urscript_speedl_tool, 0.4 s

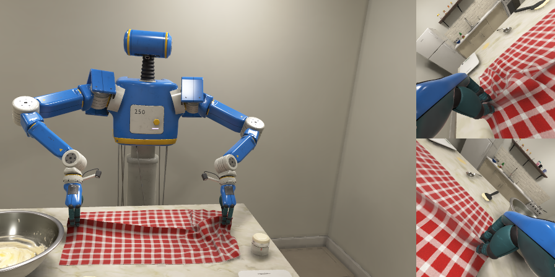R -420 617 1139, 0 100 0, 22 0 -98, 0, tips 15 36 125, 21 49 125, 6 48 125. L 116 622 1244, 1 100 0, -23 0 97, 0, tips 15 -39 125, 22 -49 125, 8 -49 125. Base. Camera 672, 2 23 97, 100 -8 0

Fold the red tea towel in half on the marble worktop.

speedl(in_tool([0.003, 0.029, -0.130, 0.00, 0.00, -0.02]), a=5) # right
rq_move(255) # right
set_thumb([0.000, 0.000, 0.000]) # right
set_index([0.000, 0.000, 0.000]) # right
set_middle([0.000, 0.000, 0.000]) # right
speedl(in_tool([-0.053, -0.006, -0.135, 0.00, 0.00, 0.00]), a=5) # left
rq_move(255) # left
set_thumb([0.000, 0.000, 0.000]) # left
set_index([0.000, 0.000, 0.000]) # left
set_middle([0.000, 0.000, 0.000]) # left
set_base([0.000, 0.000, 0.000])
